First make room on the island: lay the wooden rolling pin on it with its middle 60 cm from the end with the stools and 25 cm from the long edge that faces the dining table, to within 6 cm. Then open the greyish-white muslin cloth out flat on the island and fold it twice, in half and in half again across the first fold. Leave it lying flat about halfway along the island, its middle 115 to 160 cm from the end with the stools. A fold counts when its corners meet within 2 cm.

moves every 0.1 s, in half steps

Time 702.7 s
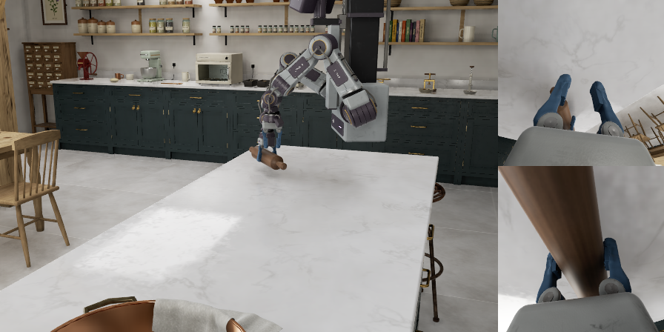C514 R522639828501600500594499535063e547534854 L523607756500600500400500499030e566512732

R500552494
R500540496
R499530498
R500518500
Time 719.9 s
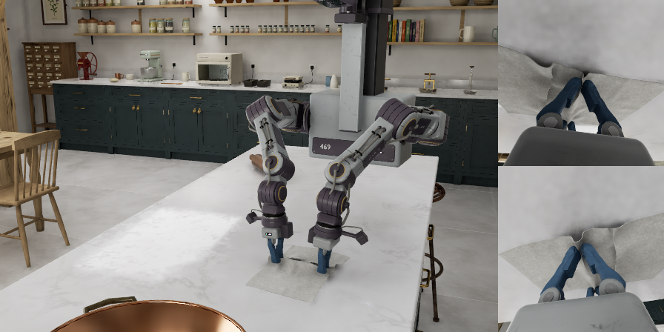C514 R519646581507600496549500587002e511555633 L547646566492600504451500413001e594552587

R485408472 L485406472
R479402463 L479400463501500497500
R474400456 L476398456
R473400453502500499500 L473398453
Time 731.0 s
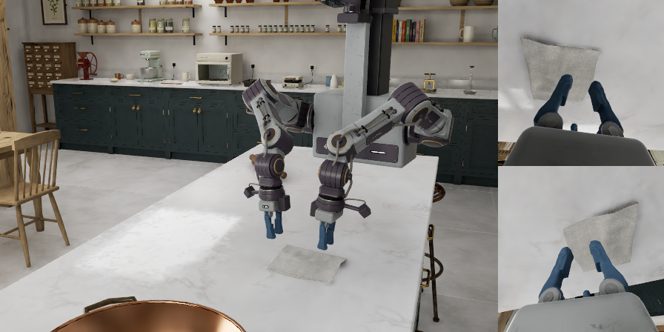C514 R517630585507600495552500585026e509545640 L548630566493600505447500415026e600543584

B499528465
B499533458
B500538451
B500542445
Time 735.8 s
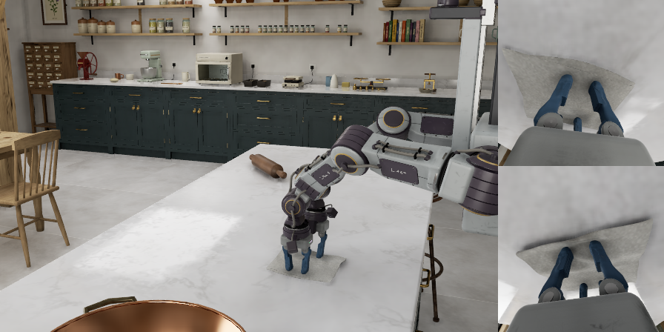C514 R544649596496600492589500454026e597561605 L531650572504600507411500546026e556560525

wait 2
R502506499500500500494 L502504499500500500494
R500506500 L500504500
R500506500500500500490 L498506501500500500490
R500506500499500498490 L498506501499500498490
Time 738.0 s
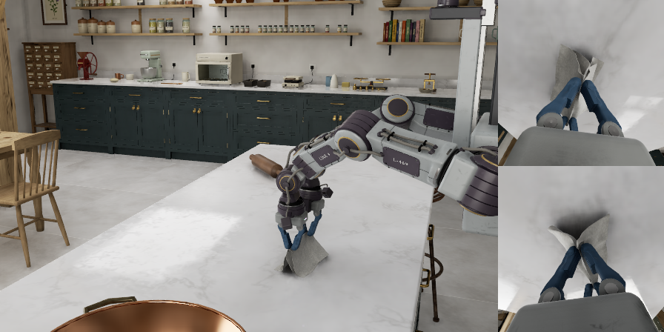C514 R540633599496600492588500453002e598553603 L527633575504600508411500546001e558552525

R478428511 L478430511
R486454508 L486454508
hold
hold
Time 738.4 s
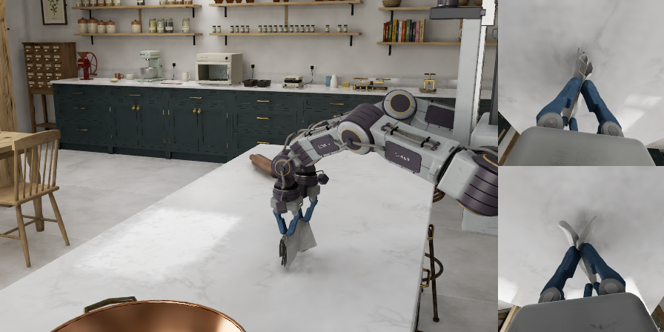C514 R537625600496600492589500453002e598549601 L525626576504600507411500546001e559549525

hold
hold
hold
hold
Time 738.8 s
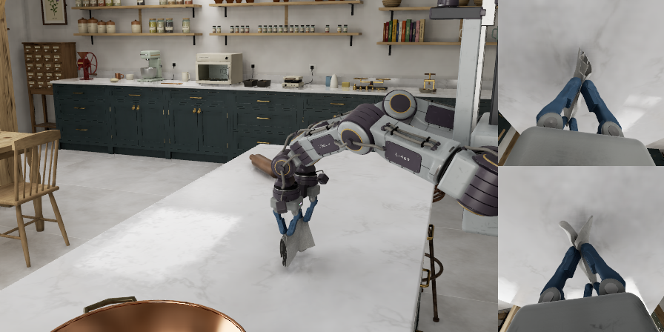C514 R537625600496600492589500453002e598549601 L525626576504600507411500546001e559549526

hold
hold
hold
hold
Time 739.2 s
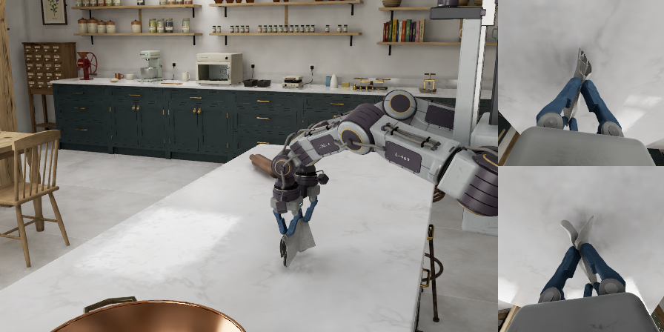C514 R537625600496600492589500453002e598549601 L525626576504600507411500546001e559549526

hold
hold
hold
hold
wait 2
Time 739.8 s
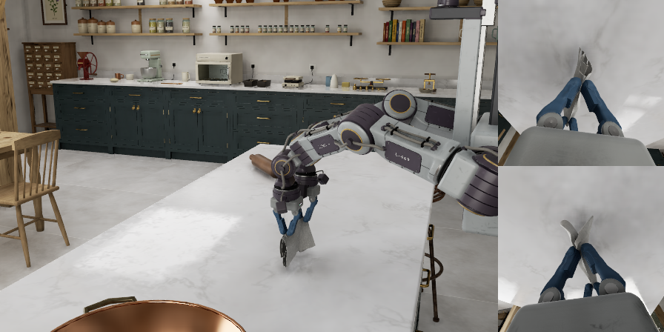C514 R537625600496600492589500453002e598549601 L525626576504600507411500546001e559549526

hold
hold
hold
hold
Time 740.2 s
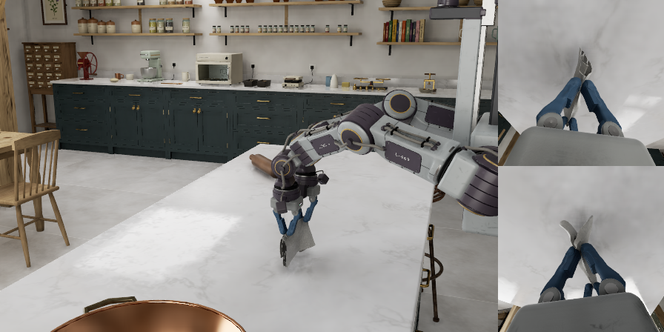C514 R537625600496600492589500453002e598549601 L525626576504600507411500546001e559549526

hold
hold
hold
hold
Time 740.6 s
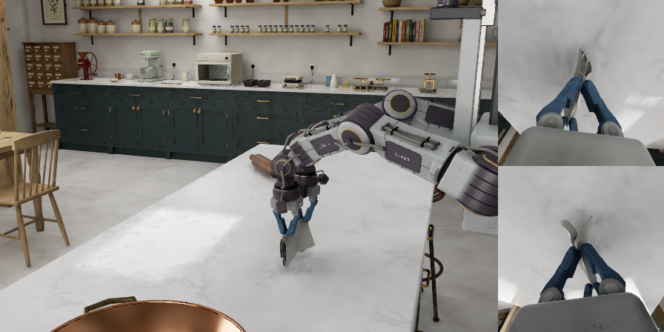C514 R537626600496600492589500453002e598549601 L525626576504600507411500546001e559549526

hold
hold
hold
hold
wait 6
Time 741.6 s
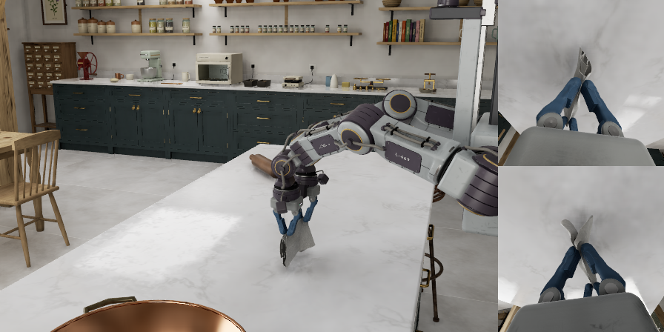C514 R537625600496600492589500453002e598549601 L525626576504600507411500546001e559549526

hold
hold
hold
hold
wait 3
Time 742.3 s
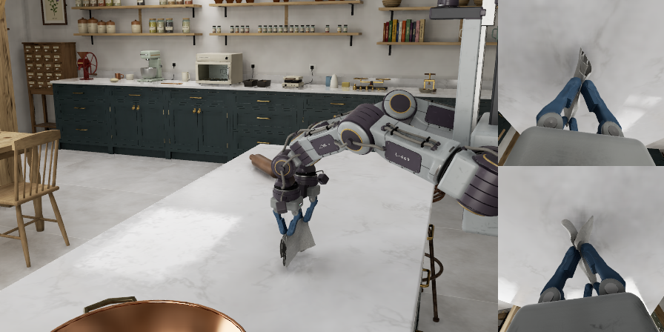C514 R537626600496600492589500453002e598549601 L525626576504600507411500546001e559549526

hold
hold
hold
hold
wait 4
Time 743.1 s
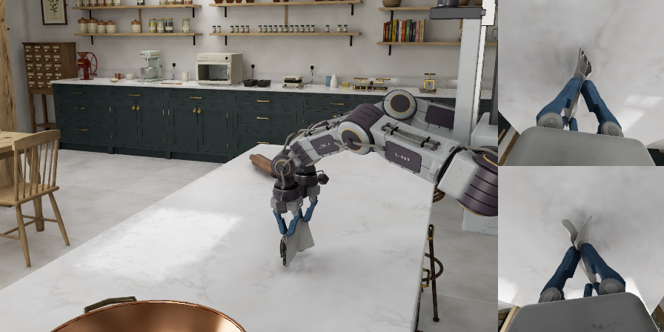C514 R537626600496600492589500453002e598549601 L525626576504600507411500546001e559549526

hold
hold
hold
hold
hold
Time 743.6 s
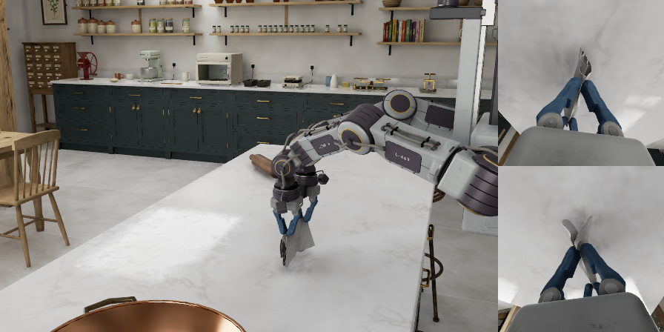C514 R537626600496600492589500453002e598549601 L525626576504600507411500546001e559549526

hold
hold
hold
hold
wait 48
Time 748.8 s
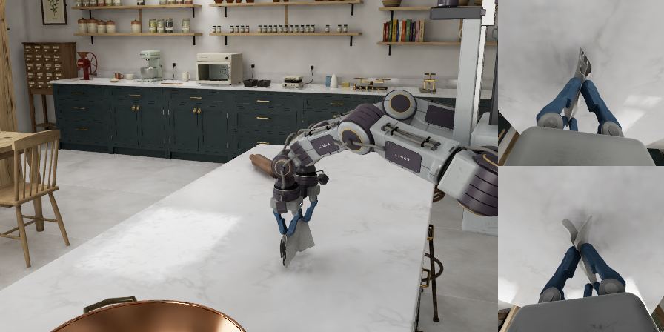C514 R537626600496600492589500453002e598549601 L525626576504600507411500546001e559549526

hold
hold
hold
hold
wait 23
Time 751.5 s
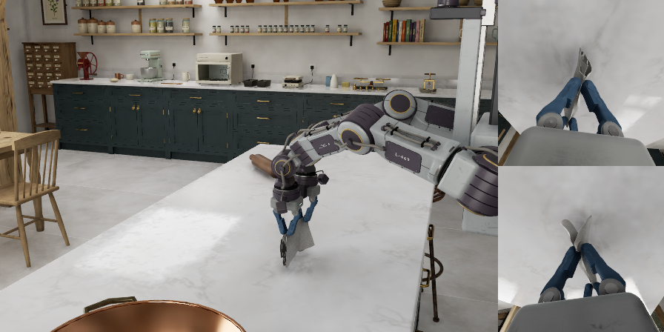C514 R537626600496600492589500453002e598549601 L525626576504600507411500546001e559549526

hold
hold
hold
hold
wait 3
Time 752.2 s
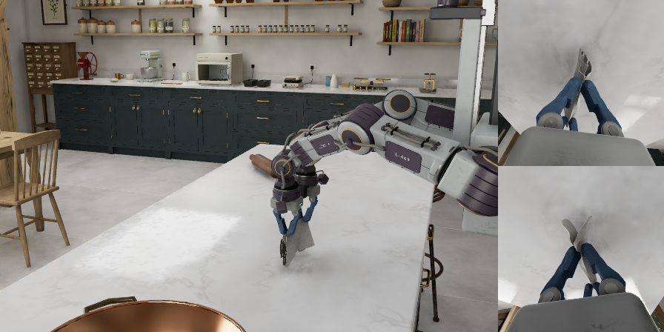C514 R537626600496600492589500453002e598549601 L525626576504600507411500546001e559549526

hold
hold
hold
hold
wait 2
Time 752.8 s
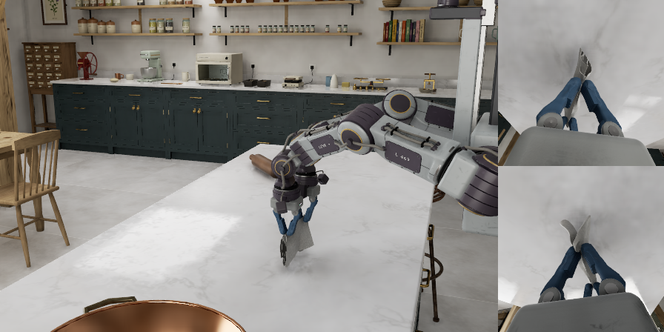C514 R537626600496600492589500453002e598549601 L525626576504600507411500546001e559549526

hold
hold
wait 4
R506504498506500510500 L505502496506500510500
R512506493512500521500e522474541 L512504493511500522500e486468465
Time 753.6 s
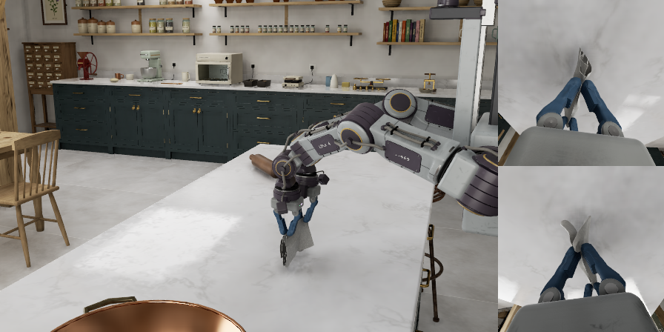C514 R538626600494600494588503453002e598549601 L525626576501600509411497546001e559548525

R520506490517500532500 L520506490517500532500
R523504487519500538500 L523506489518502536500
R523504487520500539500 L525504488522502539500
R526508483521500541500 L527506487522500539500
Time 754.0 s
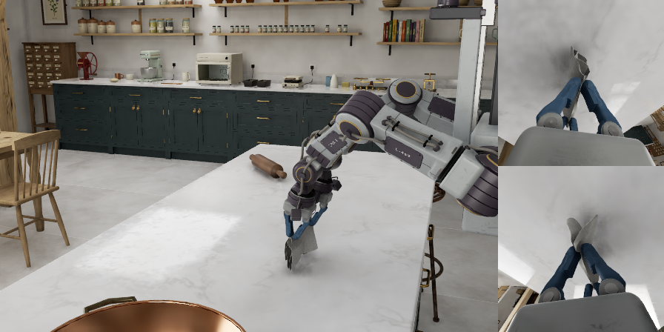C514 R541627598473596505585526455002e604543610 L529627574481596519415474545001e557541517

R531514481520500539500 L532512483522500539500
R541522478519500538500 L539522480519500538500
R550532474518500536500 L550532474518500536500
R557542471517500532500 L557542469517500532500e502514516
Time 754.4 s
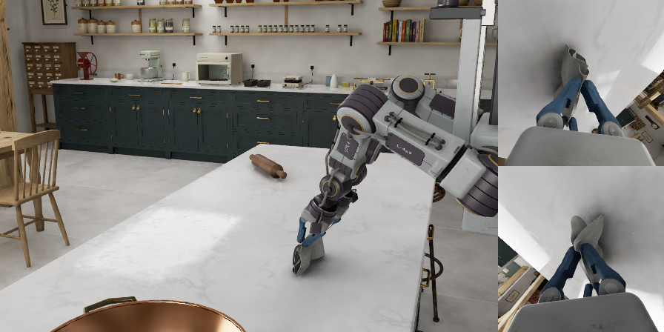C514 R548631594453587515577549459002e606541612 L536631570461587529422452541001e557538515

R560550468515500528500 L560550468515500528500
R560556468513500523500e468544474 L561556470514502525500
R559560468511500522500e463554467 L559558470511502522500
R556560472509500518500 L556558472509500518500
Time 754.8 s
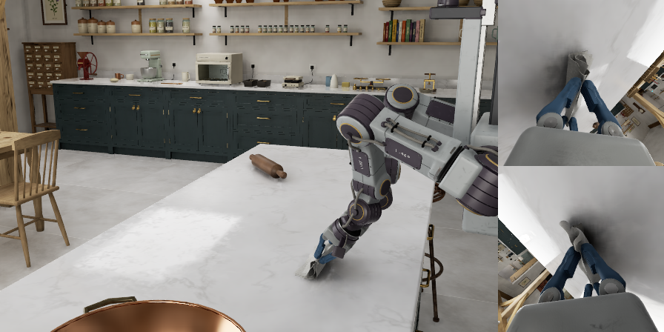C514 R558640589442578521570562463002e602546609 L546640565450579536430439537001e558543521

R548552475508500514500 L548552475508500514500
R537542479506500510515 L538542481506500510516
R523522487 L523524489
R510508494 L510508494
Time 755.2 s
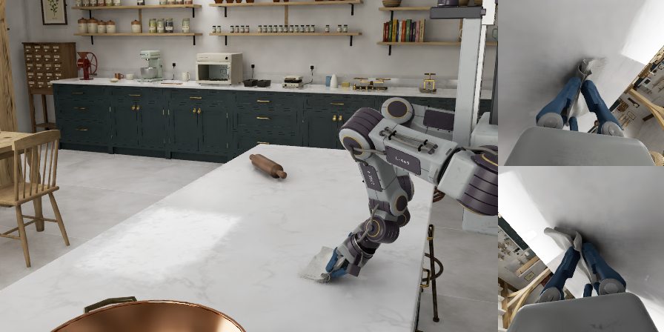C514 R564647586437574523566567465007e597554602 L552646562446575539434434535005e561551528

R506496498 L504496499
R504494499 L501494497
hold
L502498499
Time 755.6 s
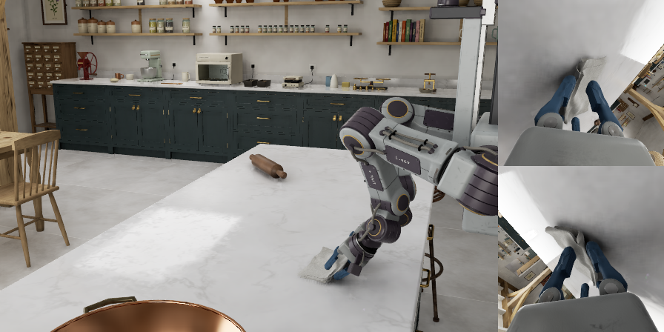C514 R565646586437574523566567465017e597554601 L552646562445574539434433535017e561551528

hold
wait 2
R504490500497500493500 L503490497498500494500
R508478499492500486529 L506480493493500488529
R505470502487500477500 L503472492488498479500
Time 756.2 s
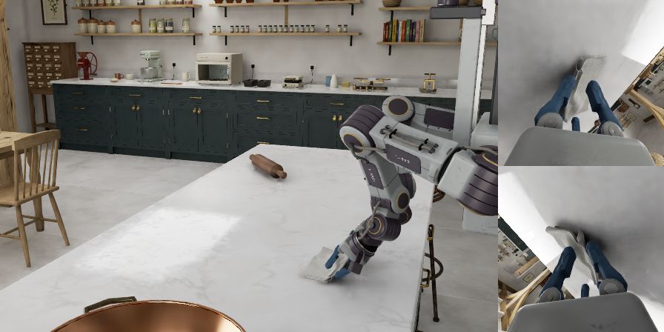C514 R565645586440576523568564464017e598552603 L552644561447576538432436536017e561549527

R500470504485500472500 L497472497485500472500
R491478510480498465500 L487480501482500464500
R483488511478498461500 L480488508479500459500
R474496517477498458500 L472496511479500457500
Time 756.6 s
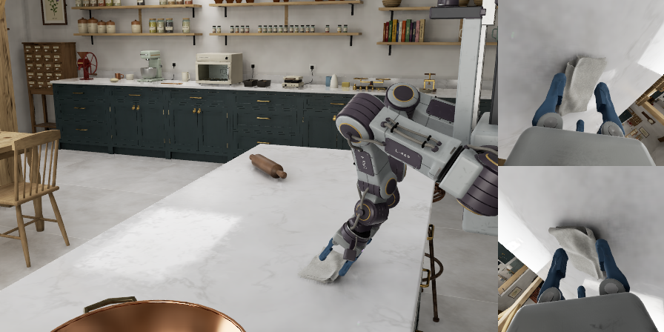C514 R565641587454588515578547459046e603545611 L551641561462588529422452541046e557542518

R469502521477498458500 L467500515479500457500
R469504521477500458500 L465506514479500457500
R471508520476500460500 L468510512479502457500e483528489
R474518517479500463500 L470520512480502461500
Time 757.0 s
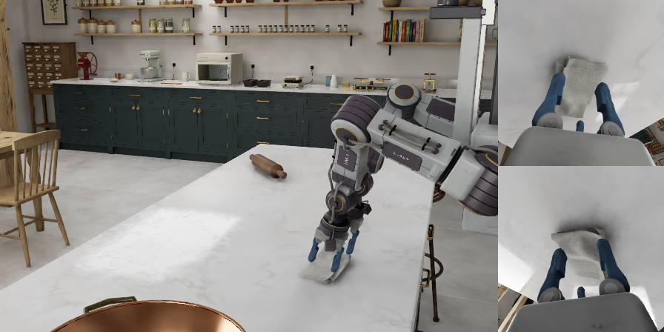C514 R560642590477597503586522455046e605546615 L546642563484597517414478545046e554544514

R478530515481500467500 L476530509484500465500
R485538510485500474500 L483538507487500473500
R491538506488500481500 L491538504490500480500
R498528501494500490500 L496528501
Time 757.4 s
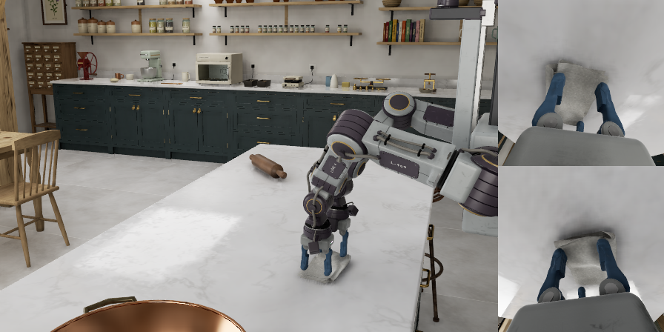C514 R557647592494600493588502453046e602553613 L542647565502600509412498547046e552551517

hold
hold
hold
hold
R499478503 L499478498
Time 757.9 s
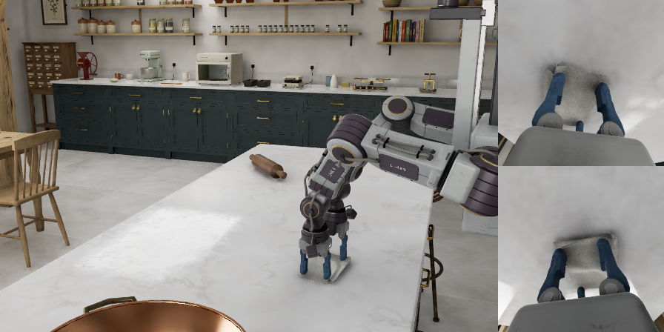C514 R557649592496600492588500453046e601554612 L542649565504600508412500547046e552553518

R501454504500500500526e512470508 L498452494500500500526
R506424515e524450518 L492422484
R515408528e536438527 L486406471
R526398544e550430534 L480398454
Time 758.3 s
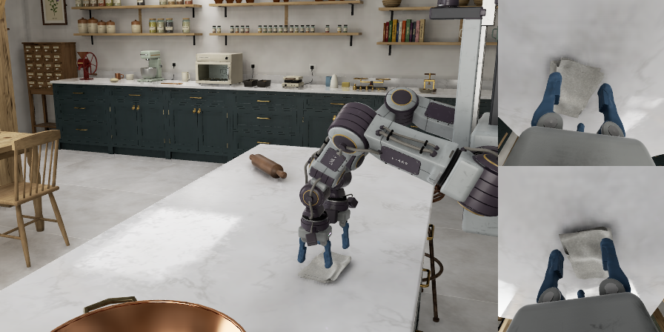C514 R557639594495600492588500453061e604548615 L541639562504600508412499547060e553545514

R532398554e557430536 L474398444
R535408555e557440531 L473408442
R530424548e550452523 L476424449
R521452532501500497500e533470513 L484452465
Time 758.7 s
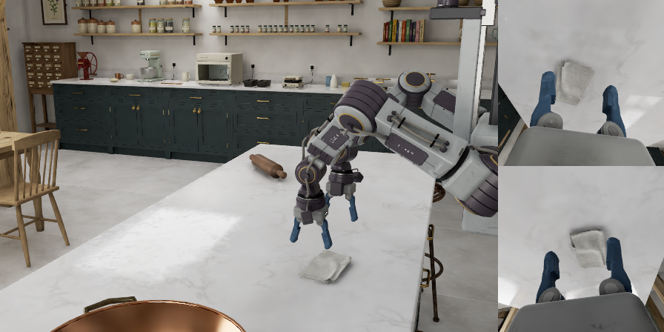C514 R563623602495600492588501453072e614537621 L537623554503600508412499547072e554534503

R511476517 L493476481
hold
hold
hold
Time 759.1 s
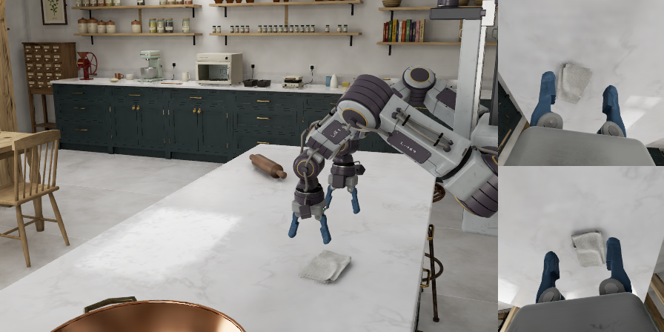C514 R564620605496600492588500453072e616535621 L536620551504600508412500547072e554532500

hold
R502508478 L494510511
R503518454 L488520524
R503530426499500498500 L482530535
R504536412 L478536543501500502500
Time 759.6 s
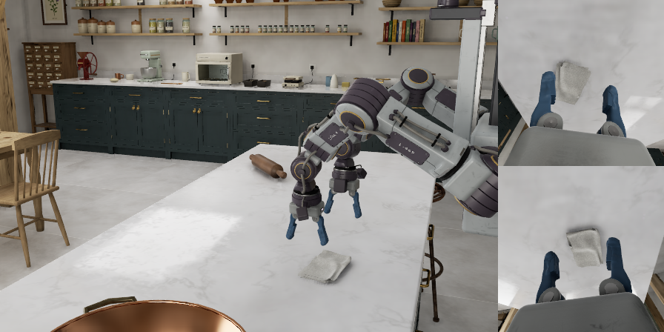C514 R564623599496600493588500453072e614536620 L535623554504600508412500547072e554534504

R505538403 L477540546
R505540399497500499500 L476542548
R505540399 L476542548
R505540399 L474540549501500504500
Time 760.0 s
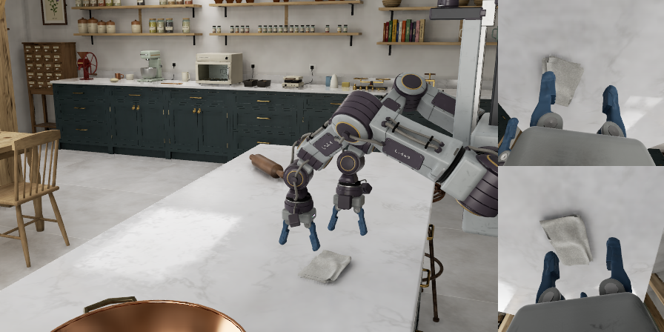C514 R565629583497600492588499453072e607540613 L531629562504600508412500547072e554542512

R507540398497498499500e457536450 L474540549
R507542398 L474542549
R506544401497500499500 L476546548503500503500
R505548408499500498500 L476552544
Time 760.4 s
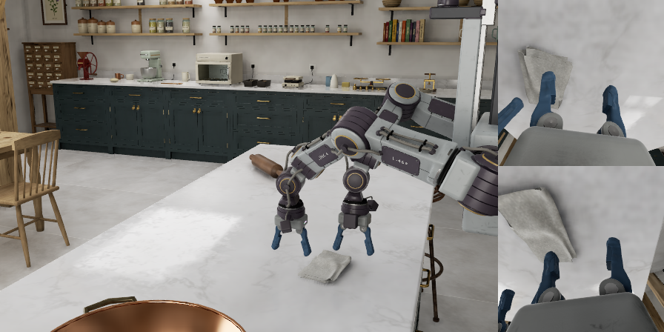C514 R566636566498600491589498454072e600545604 L526636570503600508412499547072e555551521

R504558428 L482560535
R503564454 L488566524
R502562478 L492562514
R501548491 L498550507
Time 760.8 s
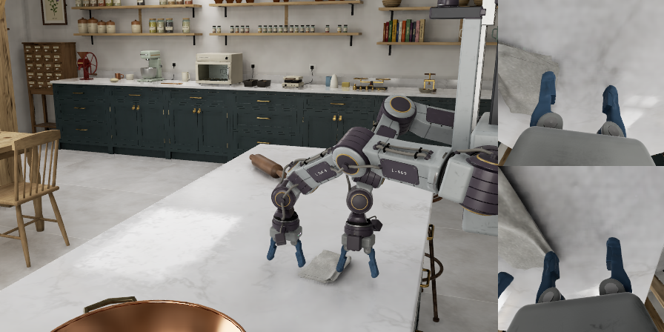C514 R567646556499600491589497454072e596553596 L524646575502600509412498547072e557562527

R499530498 L498530501
hold
hold
hold
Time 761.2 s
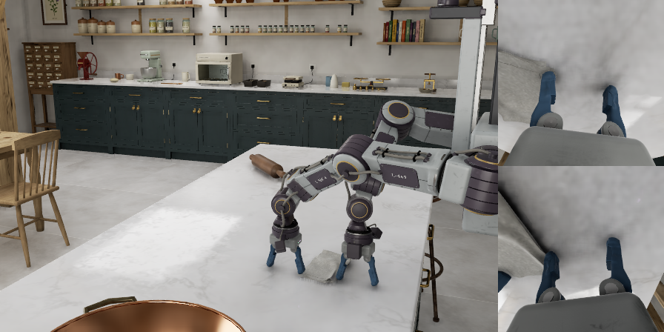C514 R566650556499600491589497454072e595556595 L524650575502600509412498547072e557565527

hold
L501502497500496500500
L502502495500494500500
L505502491501492502500
L505502491501494502500
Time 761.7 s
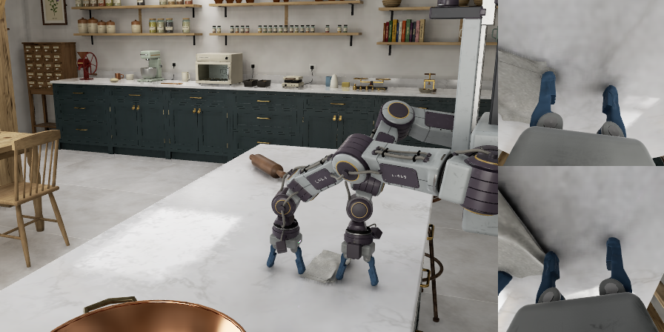C514 R566650556499600491589497454072e595556595 L524650574502600509410497544072e557564527

L507502491500494500500
L505502491500494500500
hold
L502502495
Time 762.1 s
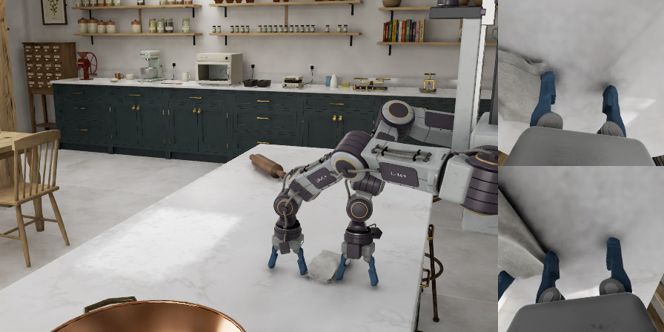C514 R566650556499600491589497454072e595556595 L525650573501600509409497541072e556563525

hold
hold
hold
L500488500
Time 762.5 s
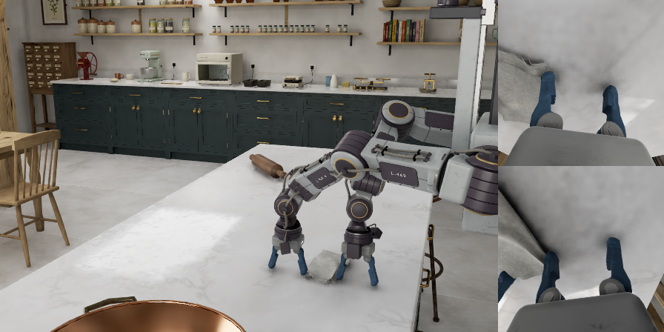C514 R566650556499600491589497454072e595556595 L525650573501600509409497541072e556563525

L498472501
L496456501
R500500500 L494450502
L496462501
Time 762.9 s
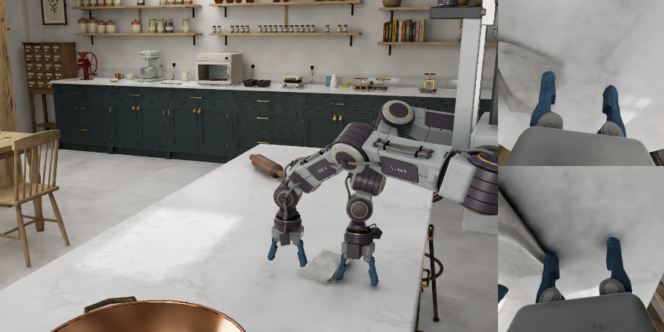C514 R566650556499600491589497454072e595556595 L525643573501600509409497541072e556558524

hold
hold
hold
hold
Le497512499
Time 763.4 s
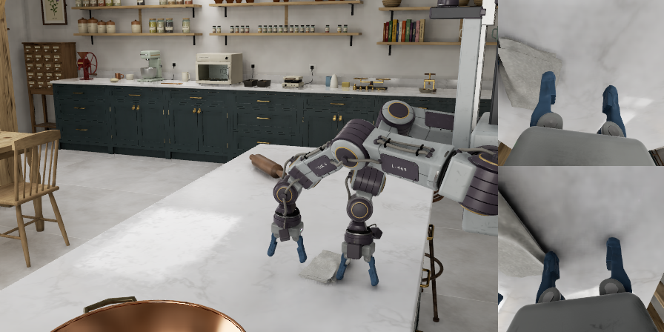C514 R567650556499600491589497454072e595556595 L525642573501600509409497541072e556556524

hold
Le491524495
R500496500
R500482500 L504500499500498500500e491520495
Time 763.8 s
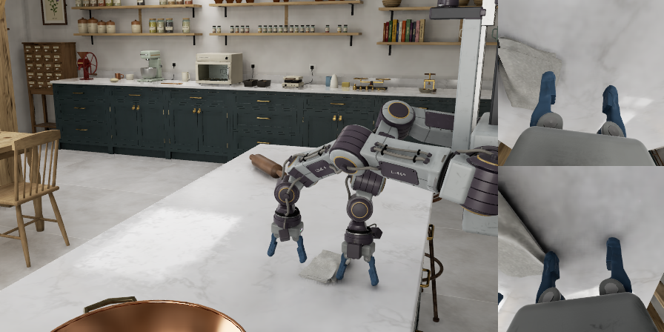C514 R567650556499600491589497454072e595556595 L525641573501600509409497541072e555559524

R497468499 L508502499
R492460497 L512504497
R481462490 L514504497
R467474483 L514504497
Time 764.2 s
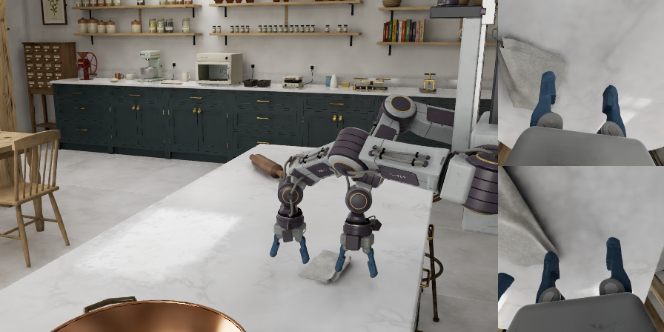C514 R565643555499600491589497454072e596552595 L526642573501600509409497541072e554560523

R456488476498502501500 L514506499
R449500475 L514508499
R452508476 L514514499
R465522482500500500500 L510524498
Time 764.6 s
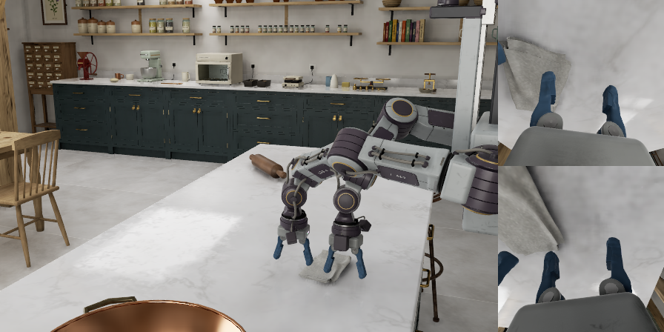C514 R557643551499600490588496453072e594553589 L529644573501600509409497541072e553560522

R480536488 L506534500
R492542497 L504536499
R497536499e496530495 L503532501
Re498518501
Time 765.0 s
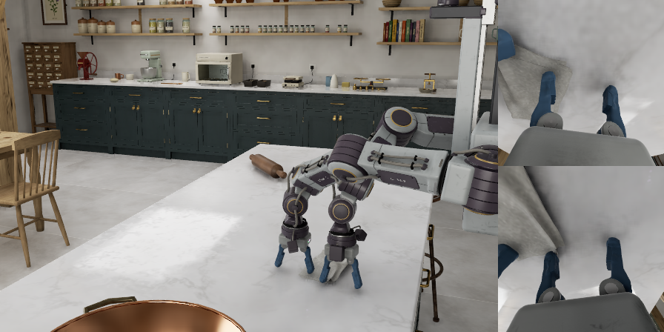C514 R555649550499600490588496453072e593558585 L529649572501600509409497541072e554564522

R500510500 L500510500
hold
hold
hold
L500502500e499512498
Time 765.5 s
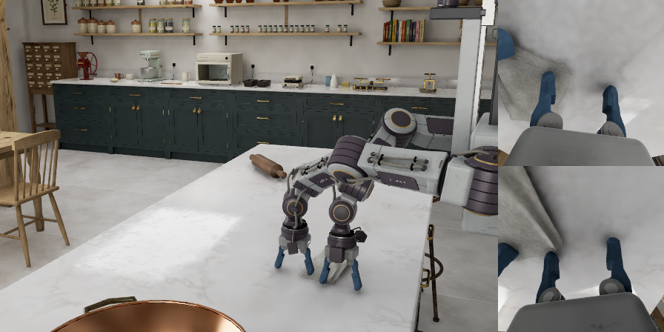C514 R555650550498600491588497453072e593559585 L529650572501600509409497541072e554565522

Le495528498
Le496540495
L500502500e499544498
Le503544501
